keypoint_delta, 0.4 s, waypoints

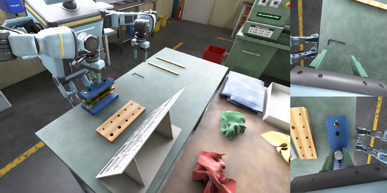R -238 494 669, 0 100 0, -90 0 44, 26. L -12 508 959, 0 100 0, 81 0 -58, 70. Base. Camera 660, 3 67 74, 100 -4 0

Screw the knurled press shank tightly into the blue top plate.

R500501500514499539485499465 L500500500 B500500500
